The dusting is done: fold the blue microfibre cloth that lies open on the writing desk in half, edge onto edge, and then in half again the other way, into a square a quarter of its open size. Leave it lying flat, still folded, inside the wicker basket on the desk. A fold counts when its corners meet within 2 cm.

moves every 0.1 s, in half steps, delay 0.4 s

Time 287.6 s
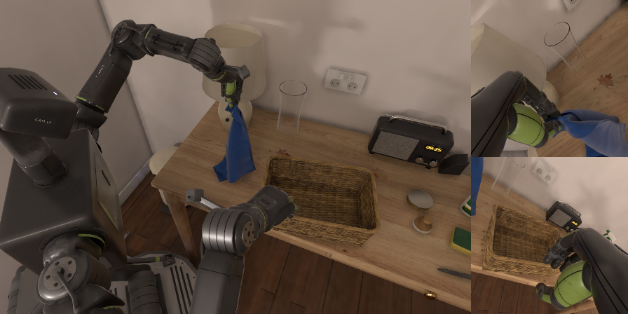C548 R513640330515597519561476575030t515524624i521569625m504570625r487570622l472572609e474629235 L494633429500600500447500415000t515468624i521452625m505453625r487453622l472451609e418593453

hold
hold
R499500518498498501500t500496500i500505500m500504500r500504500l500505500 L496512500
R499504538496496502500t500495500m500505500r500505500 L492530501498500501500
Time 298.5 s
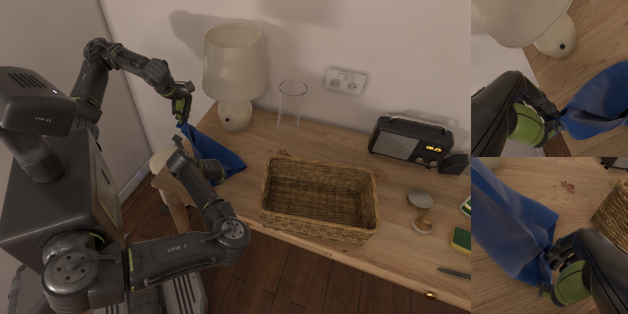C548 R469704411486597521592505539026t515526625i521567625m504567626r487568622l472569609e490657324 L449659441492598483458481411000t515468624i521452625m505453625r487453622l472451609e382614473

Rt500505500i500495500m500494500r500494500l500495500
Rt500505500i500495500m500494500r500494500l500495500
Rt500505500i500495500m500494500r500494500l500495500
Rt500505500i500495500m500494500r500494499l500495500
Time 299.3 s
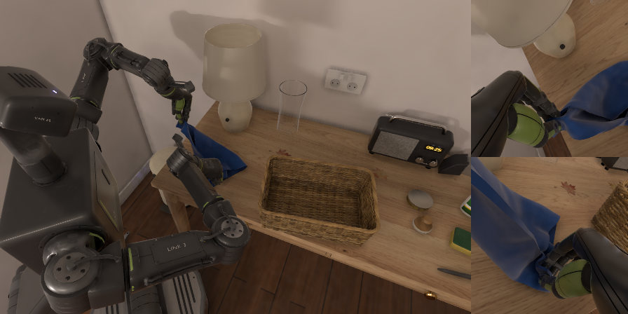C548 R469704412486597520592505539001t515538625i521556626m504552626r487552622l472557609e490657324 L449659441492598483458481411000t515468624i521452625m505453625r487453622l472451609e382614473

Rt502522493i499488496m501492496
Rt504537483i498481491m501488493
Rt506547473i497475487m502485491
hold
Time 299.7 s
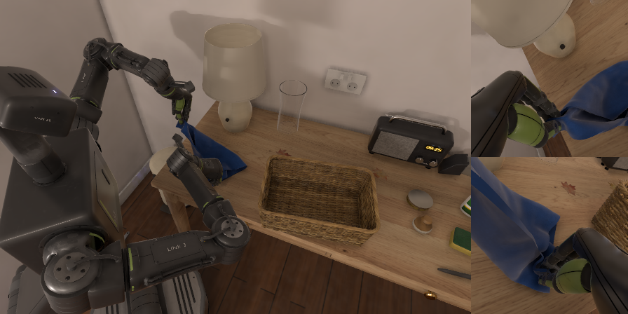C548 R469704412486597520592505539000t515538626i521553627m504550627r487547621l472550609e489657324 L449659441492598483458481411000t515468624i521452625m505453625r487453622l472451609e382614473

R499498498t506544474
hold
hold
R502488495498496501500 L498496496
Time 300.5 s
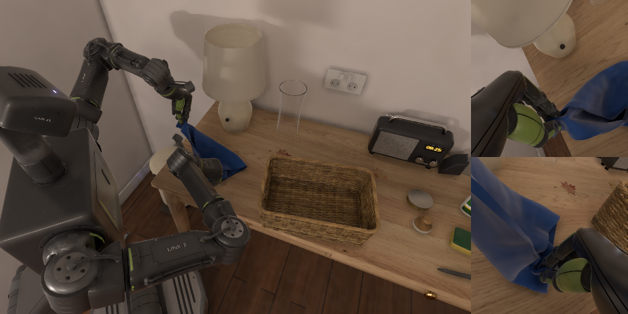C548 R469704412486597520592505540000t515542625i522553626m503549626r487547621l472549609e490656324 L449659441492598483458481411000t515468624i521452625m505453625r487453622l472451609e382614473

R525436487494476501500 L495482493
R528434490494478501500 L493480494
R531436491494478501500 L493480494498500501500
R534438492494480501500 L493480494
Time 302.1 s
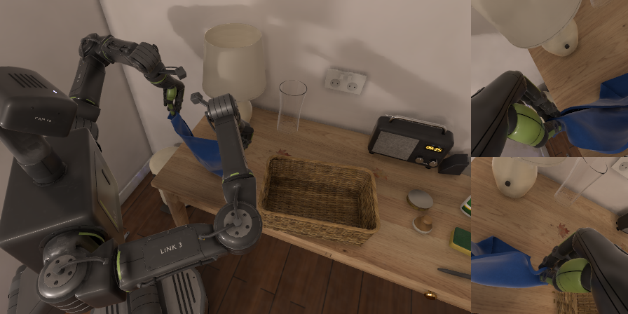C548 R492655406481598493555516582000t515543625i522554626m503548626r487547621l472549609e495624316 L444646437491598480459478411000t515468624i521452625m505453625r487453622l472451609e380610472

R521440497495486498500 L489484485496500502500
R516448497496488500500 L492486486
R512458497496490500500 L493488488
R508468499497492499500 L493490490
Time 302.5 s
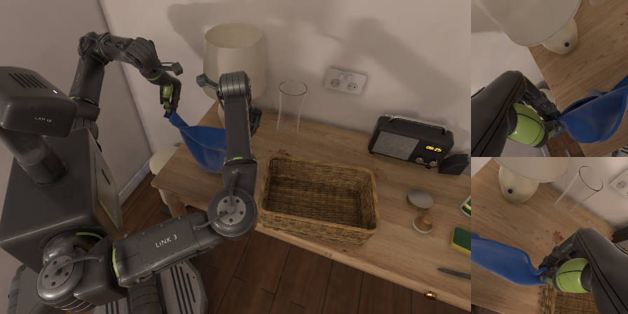C548 R498639406483598486544520588000t515543625i522554626m503548626r487547621l472549609e492616320 L442642435490597478459476412000t515468624i521452625m505453625r487453622l472451609e379608471

R504478498 L495492493498500501500
R503488497500498500500
L498498496
hold
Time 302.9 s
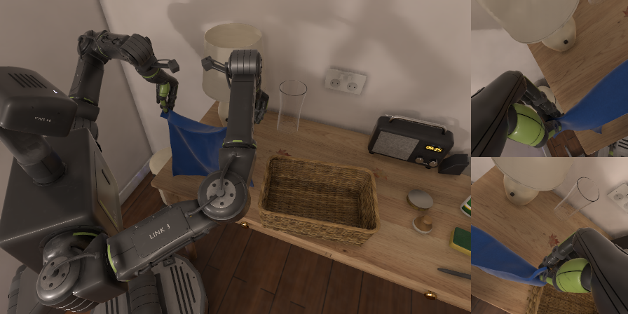C548 R501630406485597482537522590000t515543625i522554627m503548626r487547621l472549609e489610325 L440640433490597477459475412000t515468624i521452625m505453625r487453622l472451609e380607471

hold
hold
hold
hold
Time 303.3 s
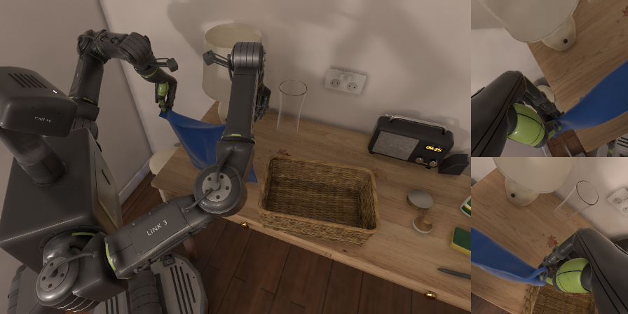C548 R502629405485597482536523591000t515543625i522554627m503548626r487547621l472549609e488609325 L440640432489597476459474412000t515468624i521452625m505453625r487453622l472451609e380607471

hold
hold
hold
hold
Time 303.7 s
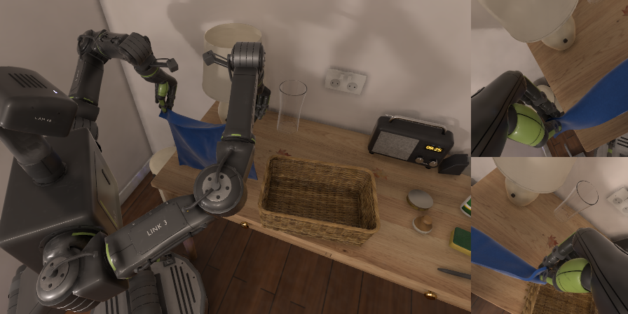C548 R502629406485597482536523591000t515543625i522554627m503548626r487547621l472549609e488609325 L440640432489597476459474412000t515468624i521452625m505453625r487453622l472451609e380607471

hold
hold
hold
hold
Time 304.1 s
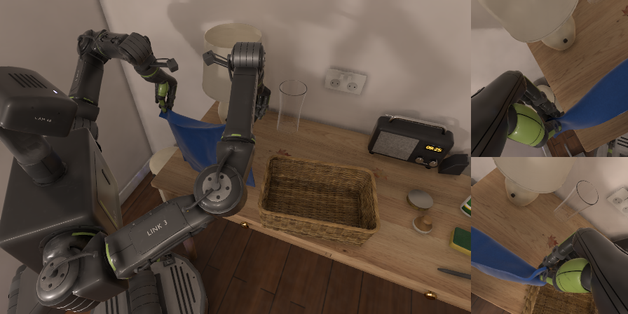C548 R502629406485597482536523591000t515543625i522554627m503548626r487547621l472549609e488609325 L440640432489597476459474412000t515468624i521452625m505453625r487453622l472451609e380607471

hold
hold
hold
hold
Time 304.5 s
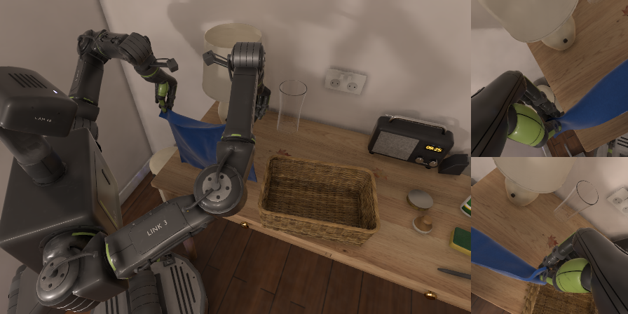C548 R502629406485597482536523591000t515543625i522554627m503548626r487547621l472549609e488609325 L440640432489597476459474412000t515468624i521452625m505453625r487453622l472451609e380607471

hold
hold
R495500489 L495500489
R493502479 L491502480
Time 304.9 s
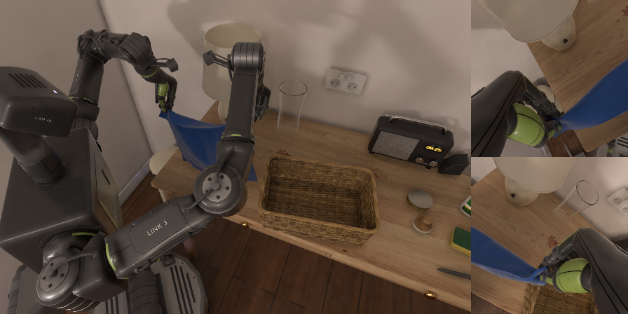C548 R502629406485597482536523591000t515543625i522554627m503548626r487547621l472549609e488609325 L440640432489597476459474412000t515468624i521452625m505453625r487453622l472451609e380607471

R492504471498500501500 L488504473498500501500
R490504467 L486504469496500502500e500490496
R489504470 L487504471
R489504474498500501500 L490502476498500501500
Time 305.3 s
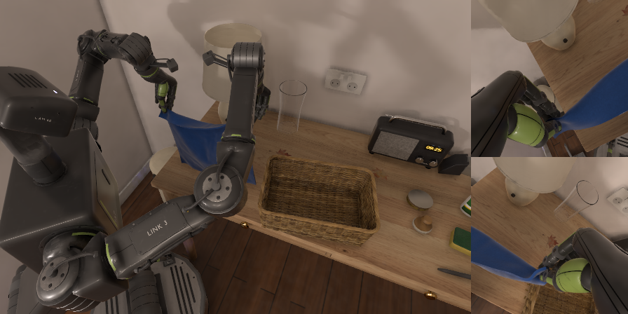C548 R501629405485597482536523591000t515543625i522554627m503548626r487547621l472549609e489610323 L440640431489597476460474412000t515468624i521452625m505453625r487453622l472451609e380607471

R494502481 L493502484498500501500
R497500488 L494500487
R497498493 L497500493498500501500
hold
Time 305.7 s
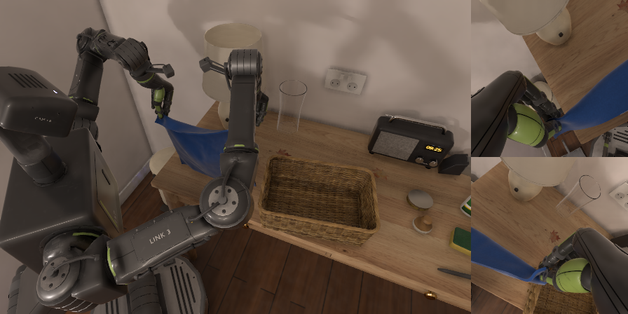C548 R500631398485597481536523590000t515543625i522554627m503548626r487547621l472549609e492611318 L437642426489596475460472413000t515468624i521452625m505453625r487453622l472451609e381605470

R498498496 L498498496
hold
hold
hold
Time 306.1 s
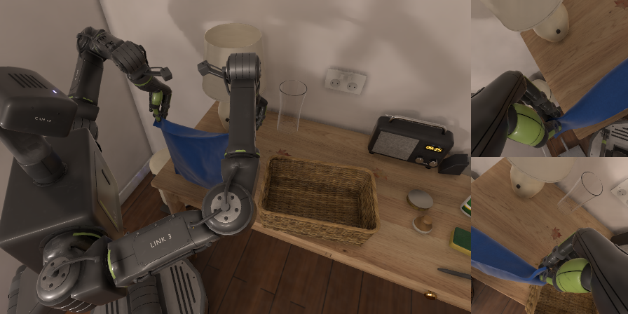C548 R499631397484597480536524590000t515543625i522554627m503548626r487547621l472549609e493612316 L436642424488596474460471413000t515468624i521452625m505453625r487453622l472451609e381604470

R500506500 L501506502
R502516505 L502516505
R505526517504498498500 L506524515504500498500
R512530527505498498500 L510528524507500497500
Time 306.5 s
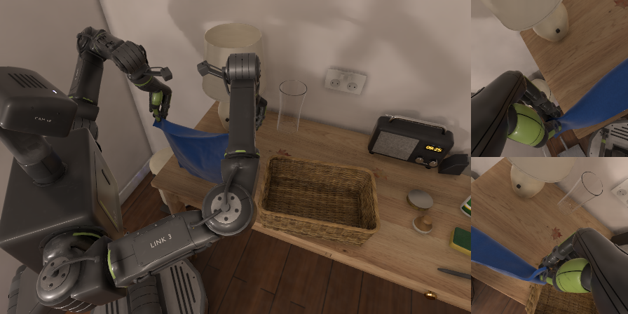C548 R499631397484597480536524590000t515543625i522554627m503548626r487547621l472549609e493612316 L436642424488596473460471413000t515468624i521452625m505453625r487453622l472451609e381604470

R517528538508500494500 L514528531511500495500
R520522546510500493500 L516522537515500494500
R519520548510500493500 L516520541515500494500
R519522548513500494500 L516520541515500494500
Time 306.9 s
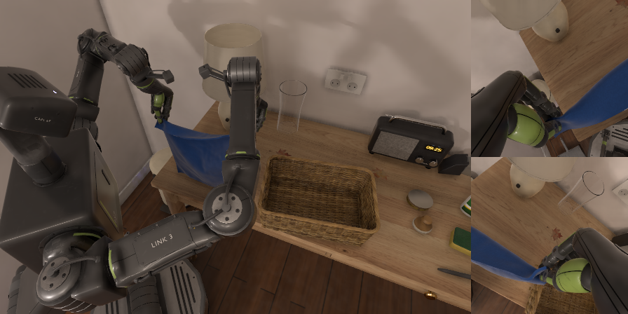C548 R500636400485597481535523591000t515543625i522554627m503548626r487547621l472549609e493615318 L438646427489596475460473413000t515468624i521452625m505453625r487453622l472451609e380608471

R520526546516500493500 L518524540518500492500
R519530544518500492500 L519528538520500491500
R519532542517500490500 L516530537520500491500
R518534540517500490500 L517532538519500489500m500512493
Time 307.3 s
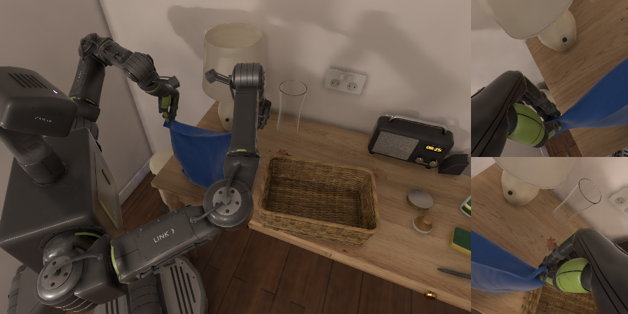C548 R505642412490599489536514592000t515543625i522554627m503548626r487547621l472549609e491618324 L442653437493599486458484410000t515468624i521452625m505453625r487453622l472451609e379612472

R518536540520500491500 L517534538519500489500
R518538540520500491500 L514538537520498491500e493518505
R517540538518500492500 L516538537520498491500e497516503
R514540537518500492500e497516508 L516538537517500490500e493520503
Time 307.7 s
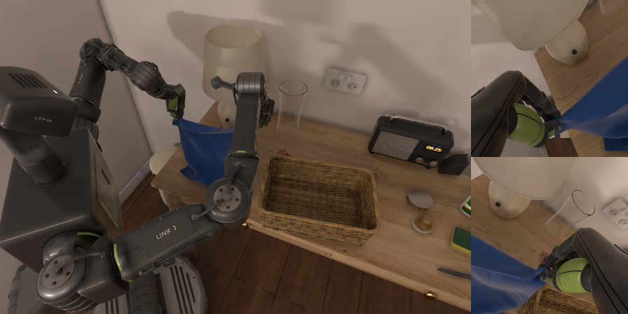C548 R510648421495600500537502593000t515543625i522554627m503548626r487547621l472549609e491624327 L446659445499600498458498409000t515468624i521452625m505453626r487453622l472451609e377617473

R514542537517500490500e497500508 L516540537516500491500
R516540537516502491500e493502514 L514540537516500493500
R515542535514502492500e491516524 L514542537515500494500
R515544535514502492500 L515544535515500494500
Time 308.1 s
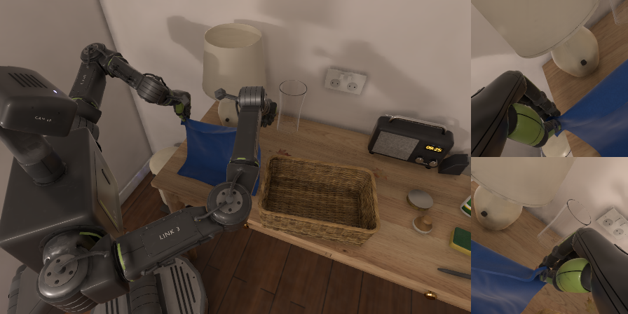C548 R514657431501599513536487592000t515544625i522554627m503548626r487547621l472549609e491630329 L450667455506599512459513410000t515467624i521451625m504453626r487453622l472451609e377621474

R512540532514500492500 L514542531515500494500
R511538526512500493500 L512538527513500494500
R508528518508500494500 L509526520508500494500e501518502
R505518511507500495500 L504516514505500496500e497522499
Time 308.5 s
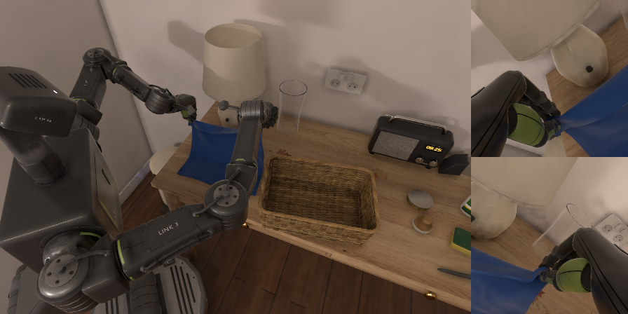C548 R518668441508596525536474590000t515544625i522554627m503548626r487547621l472549609e489632333 L454678465511596524459527413000t515467624i521451625m504453626r487453622l472451609e377624475

R502506504 L500506504
R497500499 L499500498502500499500
hold
hold
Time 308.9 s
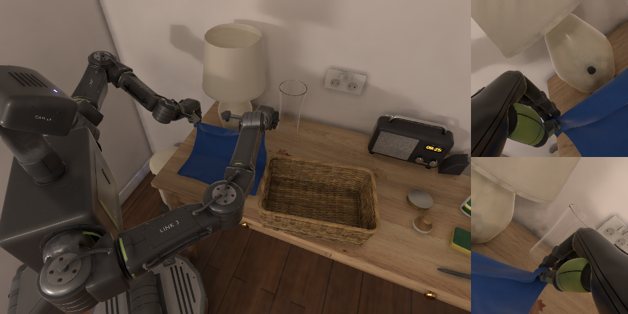C548 R520674446512594531534467588000t515544625i522554627m503548626r487547621l472549609e487638336 L457684470514594530460533415000t515466624i521451625m504453626r487453622l472451609e378628475

hold
hold
hold
hold
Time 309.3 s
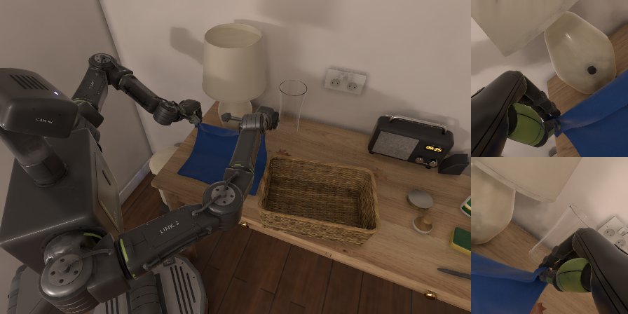C548 R520675446512594532534466588000t515544625i522554627m503548626r487547621l472549609e487639336 L457685470515594531460534415000t515466624i521451625m504453626r487453622l472451609e378629475

hold
R496498491498500501500 L498498495
R493498484496502502500 L495498489496500502500
R490498472495502502500 L492500482493500503500
R486498463491500504500 L489502474491500504500
R482500455486500504500 L486504469487500506500
R479504452483500505500 L485506467484500507500
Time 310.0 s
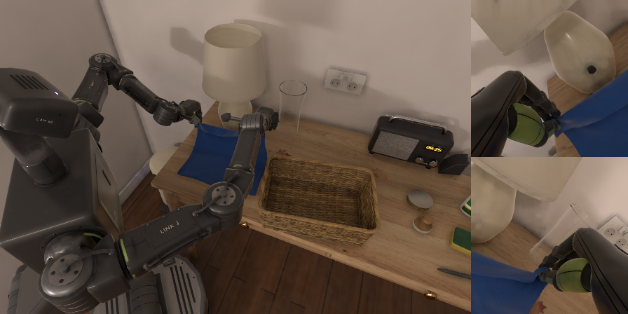C548 R519676444512595530535468588000t515544625i522554627m503548626r487547621l472549609e488638335 L456685469514595529460532414000t515466624i521451625m504453626r487453622l472451609e378629475

R480508454481500506500 L485508467482500508500
R481512456478500505500 L485510465480500509500
R482516455476500506500 L487512466478500510500
R483520457476500506500 L487514466479500512500
